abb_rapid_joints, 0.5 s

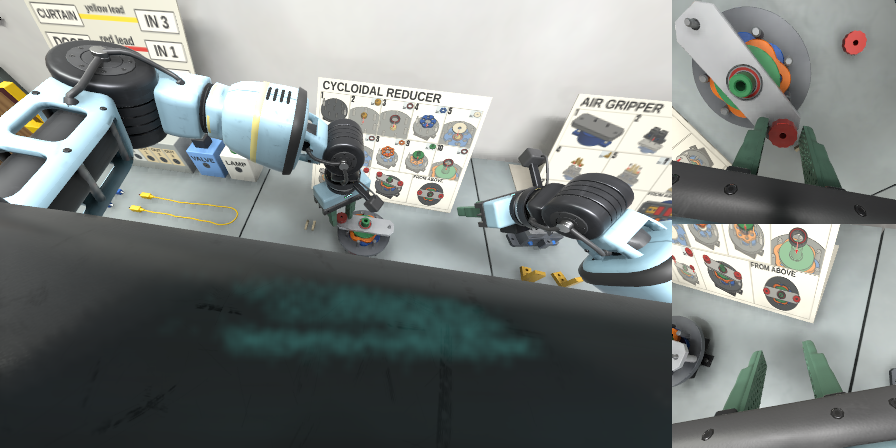R joints 38 56 -39 126 -131 71 26, 441 -236 996, 53 28 -80, 46 -89 0, 40. L joints 98 19 -110 100 -92 71 -60, 402 54 948, 0 0 -100, -64 77 0, 34. Torso joints 519. Base. Camera 77 12 1429, 53 9 -84, 17 -99 0
T_ROB_R: MoveAbsJ [37.7,55.7,-38.5,126.1,-131.3,71.0,25.7], vmax, fine, tool0;
T_ROB_R: g_MoveTo 39.6;
T_ROB_L: MoveAbsJ [98.3,19.2,-109.7,99.8,-92.0,71.0,-59.8], vmax, fine, tool0;
T_ROB_L: g_MoveTo 33.9;
Set_torso [518.8];
Set_base [0.0,0.0,0.0];

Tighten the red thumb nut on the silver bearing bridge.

T_ROB_L: MoveAbsJ [97.5,19.5,-108.6,99.8,-92.7,72.0,-0.6], vmax, fine, tool0;
